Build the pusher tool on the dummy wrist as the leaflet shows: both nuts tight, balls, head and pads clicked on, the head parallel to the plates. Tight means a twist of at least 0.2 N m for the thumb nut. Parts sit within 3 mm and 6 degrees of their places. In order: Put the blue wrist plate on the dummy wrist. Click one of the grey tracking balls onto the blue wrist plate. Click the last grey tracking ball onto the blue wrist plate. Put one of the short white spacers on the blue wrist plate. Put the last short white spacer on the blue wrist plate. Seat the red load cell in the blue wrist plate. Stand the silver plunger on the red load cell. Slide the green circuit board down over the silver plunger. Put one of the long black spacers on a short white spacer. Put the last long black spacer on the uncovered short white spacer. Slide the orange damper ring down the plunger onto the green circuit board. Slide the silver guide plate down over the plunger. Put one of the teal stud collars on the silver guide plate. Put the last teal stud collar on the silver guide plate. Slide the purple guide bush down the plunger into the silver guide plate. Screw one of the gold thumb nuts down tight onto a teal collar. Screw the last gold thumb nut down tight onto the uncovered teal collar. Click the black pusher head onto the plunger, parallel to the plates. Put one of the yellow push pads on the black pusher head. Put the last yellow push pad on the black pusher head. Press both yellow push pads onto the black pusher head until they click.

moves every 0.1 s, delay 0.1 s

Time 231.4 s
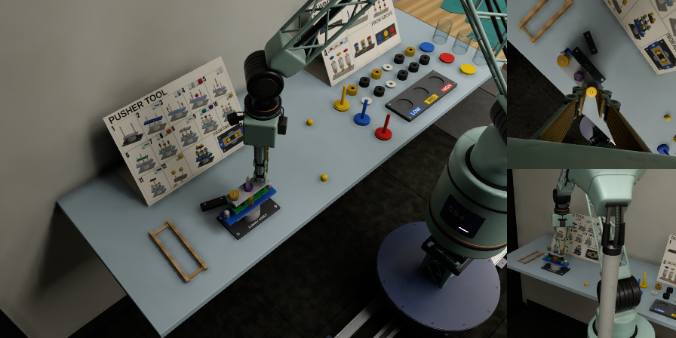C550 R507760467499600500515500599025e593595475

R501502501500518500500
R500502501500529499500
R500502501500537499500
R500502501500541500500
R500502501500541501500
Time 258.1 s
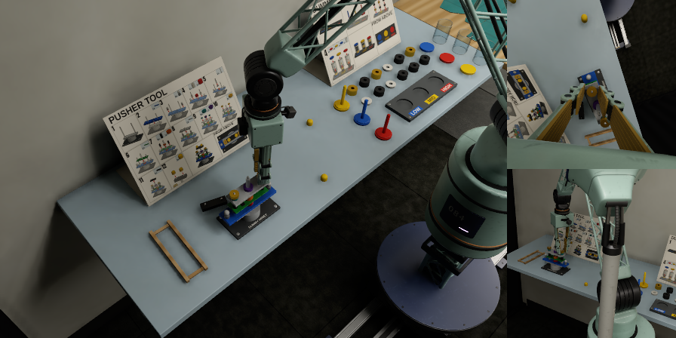C550 R507760467501600500535500406036e592595475

R500500500500461500500
R500500500500461500500
R500500500500461500500
R500500500500460500500
R499500500500460500500
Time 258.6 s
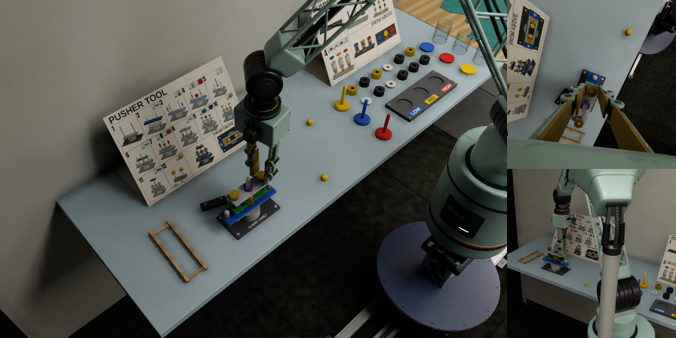C550 R507760467500600501589500455036e592595475

R499500500500461500500
R500500500500461500500
R501500500500461500500
R500500500500461500500
R500500500500460500500
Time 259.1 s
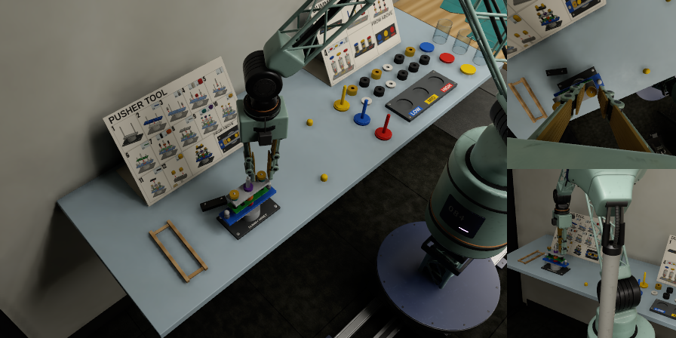C550 R507760467500600501596500528036e592595475

R501500500500461500500
R501500500500461500500
R500500500500461500500
R500500500500466500500
R500500500500474500500
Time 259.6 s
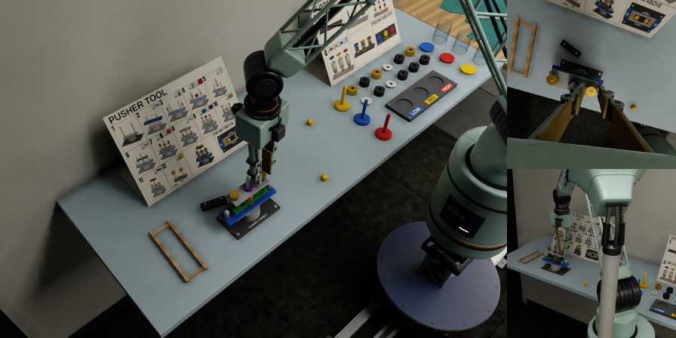C550 R507761467500600500551500586036e592595475

R500500500500485500500
R500500500500494500500
hold
hold
R500500500500501500464
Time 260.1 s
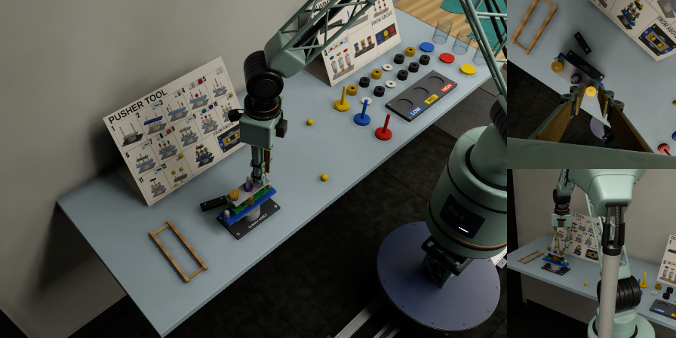C550 R507760467499600500533500594036e592595475

hold
hold
hold
hold
hold
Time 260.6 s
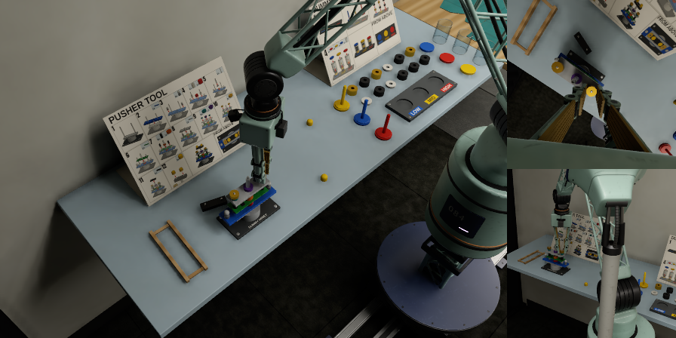C550 R507760467499600500534500594025e593595475

R500500501500504500500
R500500502500512500500
R500500502500523500500
R500500501500533500500
R500500501500538500500
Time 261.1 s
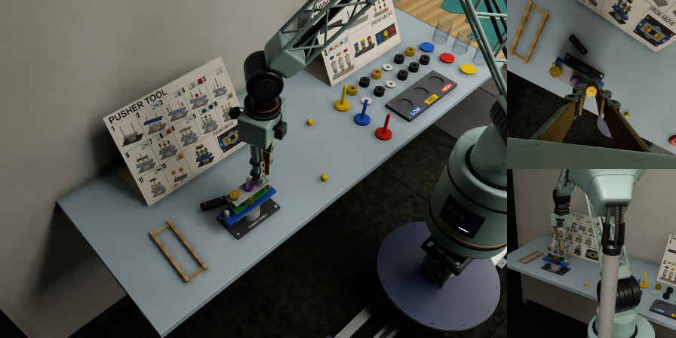C550 R507760467499600500556500583025e592595475

R500500502500540500500
R500500502500540500500
R500500502500540500500
R500500502500540500500
R500500502500540500500
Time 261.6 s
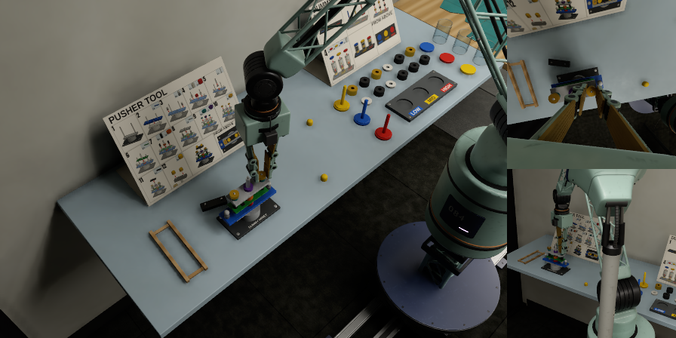C550 R507761467500600501595500530025e592595475

R500500502500540500500
R500500502500540500500
R500500502500541500500
R500500502500541500500
R500500502501540500500
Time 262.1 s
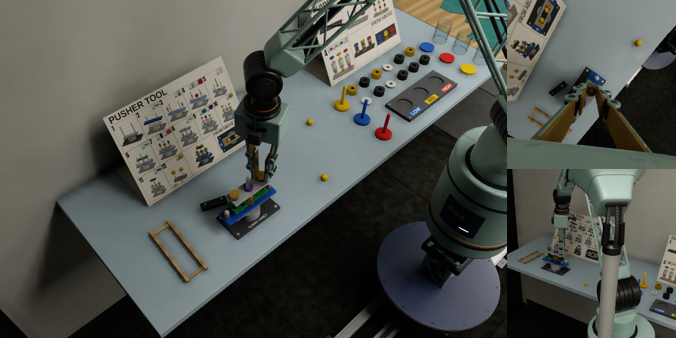C550 R507761467500600500587500450025e592595475

R500500502501540500500
R500500502500540500500
R500500502500541500500
R500500501500540500500
R500500501500540500500
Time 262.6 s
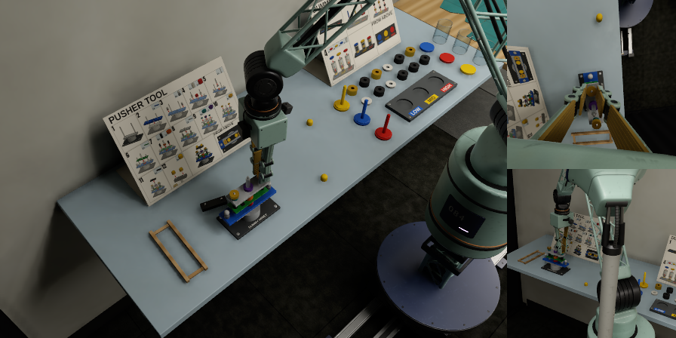C550 R507761467500600500529500404025e592595475

R500500502500540500500
R500500502500540500500
R500500501500540500500
R500500501500540500500
R500500501500540500500
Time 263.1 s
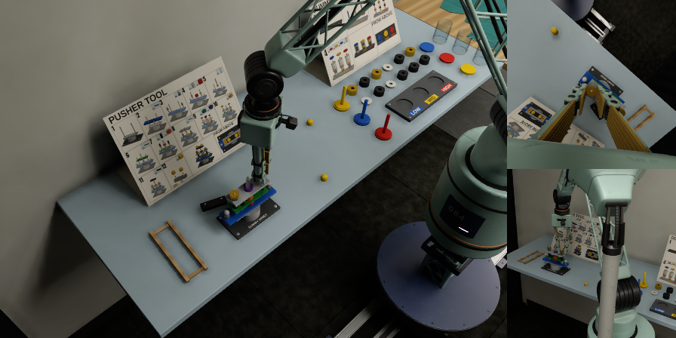C550 R507761467500600500456500410025e593595475

R501500501500541500500
R501500501500540500500
R501499501500540500500
R500499501500540500500
R500499501500541500500
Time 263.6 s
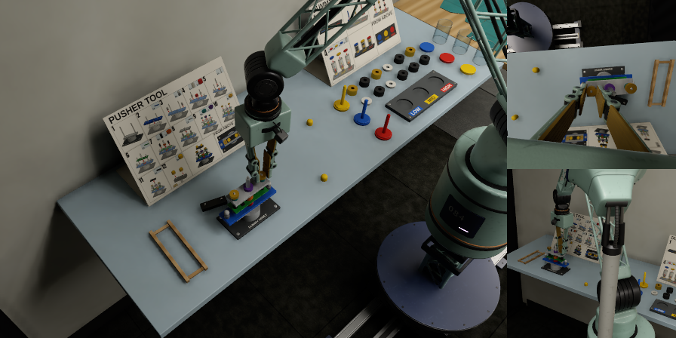C550 R507761467500600500407500464025e593595475

R501499501500540500500
R501499501500540500500
R501499501500540500500
R500499501500540500500
R500499501500540500500
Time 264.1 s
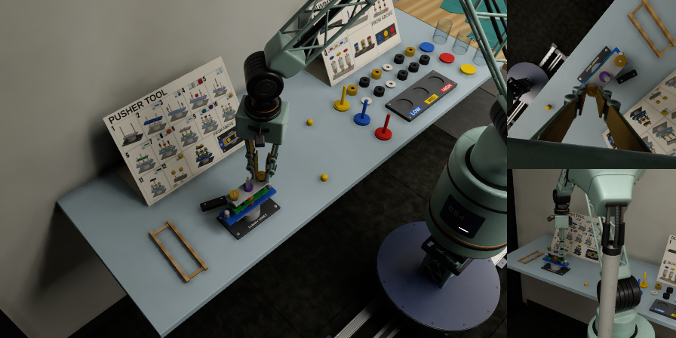C550 R507761467500600500407500538025e592595475

R500499501500541500500
R500499501500541500500
R500500500500540500500
R500499500500532500500
R500499501500523500500
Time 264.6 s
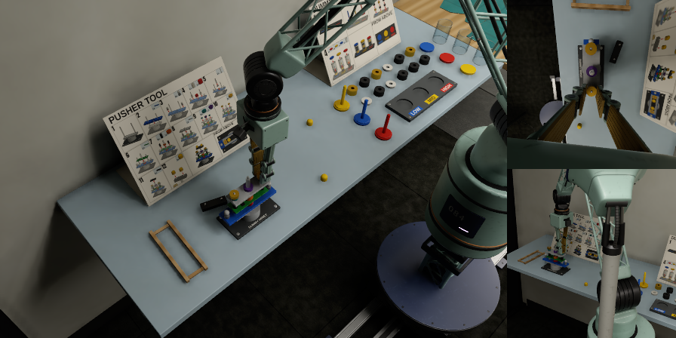C550 R507761467500600500452500588025e592595475

R500499501500513500500
hold
hold
R500499501500500500515
R500499501500500500511
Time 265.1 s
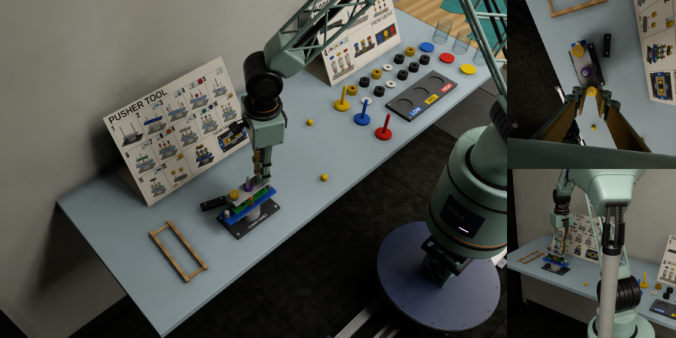C550 R507761467500600500472500596025e592595475

hold
hold
R500501500500499500500
R500501500500493500500
R500500500500485500500
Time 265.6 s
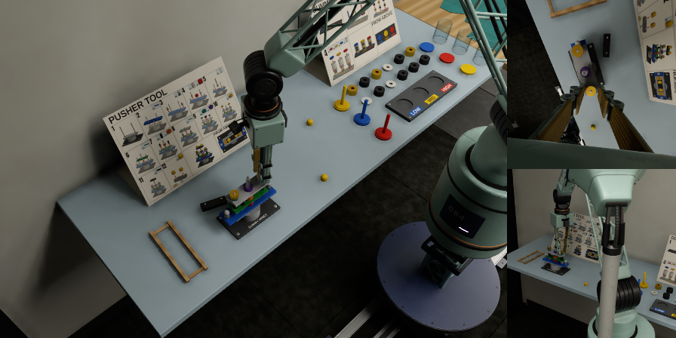C550 R507761467500600500471500596036e592595475

R500500500500474500500
R501500500500465500500
R501500500500461500500
R500499500500461500500
R499499499500461500500
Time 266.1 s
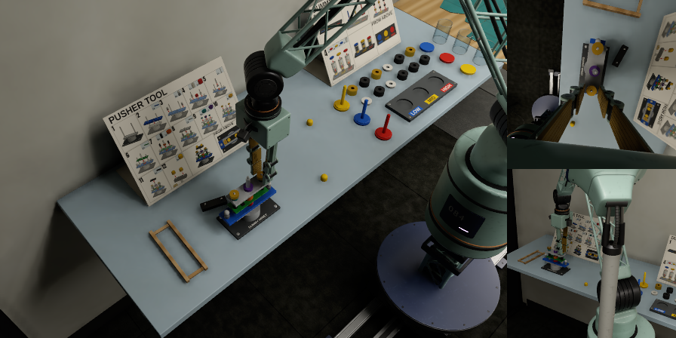C550 R507761467500600500428500569036e593595475

R499500499500461500500
R500500500500460500500
R500500500500460500500
R500500500500461500500
R500500500500461500500
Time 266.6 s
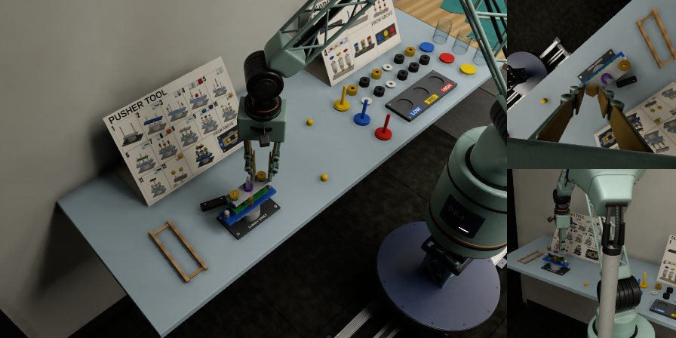C550 R507760467500600500400500494036e593595475

R500500501500461500500
R500499500500461500500
R500500500500461500500
R499500500500461500500
R499500500500460500500
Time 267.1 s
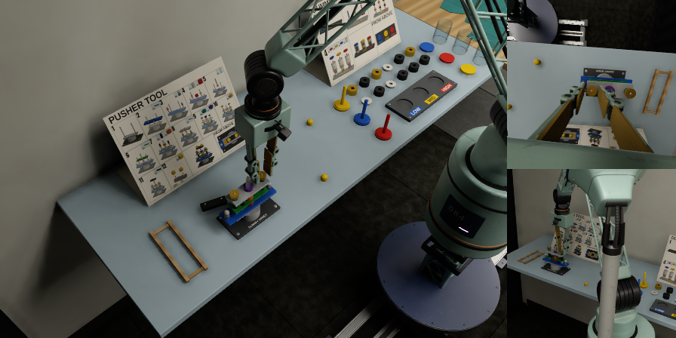C550 R507760467500600500431500428036e593595475

R500500500500460500500
R500501500500461500500
R500501500500461500500
R500500500500460500500
R501499501501460500500
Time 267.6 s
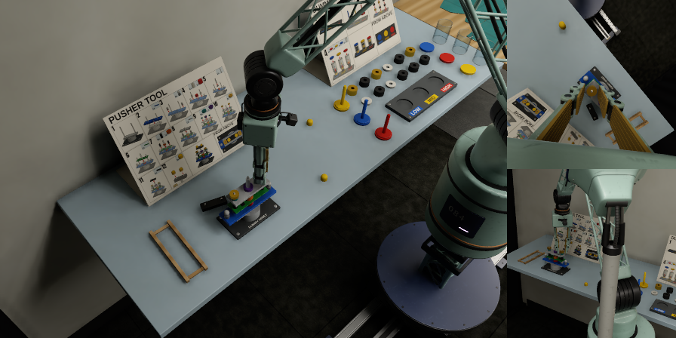C550 R507761467500600500499500400036e592595475

R500499501501461500500
R500500500500461500500
R500501500500460500500
R500500500500461500500
R500500500500461500500
